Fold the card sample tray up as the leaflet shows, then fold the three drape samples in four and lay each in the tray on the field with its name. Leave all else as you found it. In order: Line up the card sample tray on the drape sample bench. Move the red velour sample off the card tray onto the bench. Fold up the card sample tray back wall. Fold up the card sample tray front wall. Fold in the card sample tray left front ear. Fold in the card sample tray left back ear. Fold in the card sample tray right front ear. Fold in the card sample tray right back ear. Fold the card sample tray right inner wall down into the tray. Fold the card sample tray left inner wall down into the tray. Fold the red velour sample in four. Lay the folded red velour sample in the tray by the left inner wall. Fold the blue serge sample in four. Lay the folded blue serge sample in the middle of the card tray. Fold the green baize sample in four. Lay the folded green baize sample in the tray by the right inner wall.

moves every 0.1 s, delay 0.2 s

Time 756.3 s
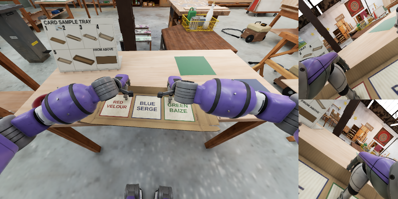C551 R529599347501596529506471596064t516486622i521567627m503563628r487567624e597552280 L471599351503596528492529404065t517510623i520428628m504433629r486428623e402567275

Ri499492498m500495498r501492498
Rm501494498
Rt502507502m501494498r500494498 Li499503499
Rr500495498 Li498503499m500506498
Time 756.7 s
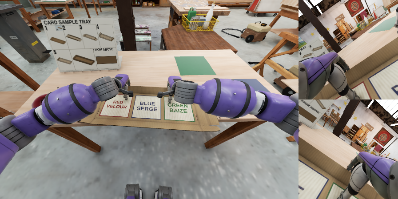C551 R529599347501596528506472596062t516486622i521565627m503561627r488565623e597552280 L471599351503596528492529404064t516510623i520429627m504435629r486429624e402567275

hold
Lt501496501r500504499
R500509497503501499500 L500509499503499501500i499503499
R500508497505501499500 L499508498505499500500
R500507496507500499500 L499507497507499500500
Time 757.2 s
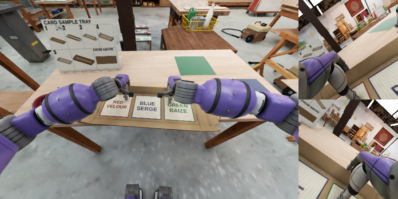C551 R529599347501596528506472596061t516486622i521564626m503560627r487564623e597552280 L471599351503596529492529405063t516510623i518430627m503435629r486430624e402568275

R500506496508500499500 L499507497508499500500e496505491
R500506496509501499500 L499507497509499500500
hold
Ri500495499 Li499502499
